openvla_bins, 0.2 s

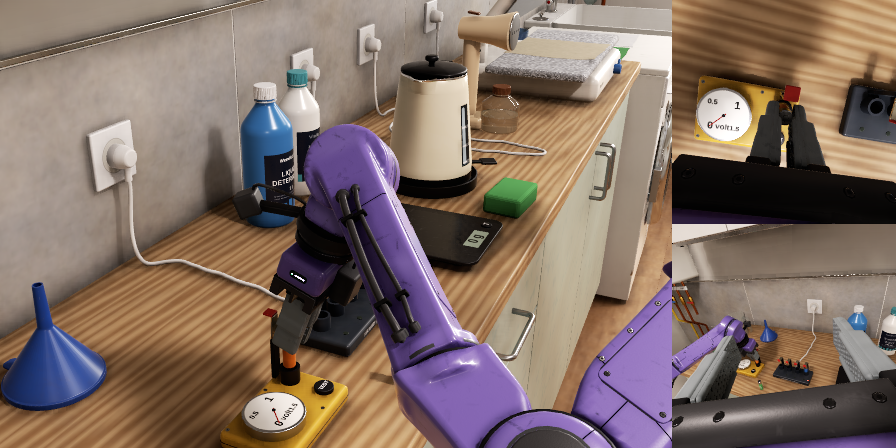R 394 -293 828, -100 6 4, 1 -45 89, 94. L -47 117 817, -30 80 53, 44 -38 82, 12. Camera 528, -1 -91 -41

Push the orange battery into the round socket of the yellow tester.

128 128 128 128 128 128 255 128 132 130 128 128 128 0
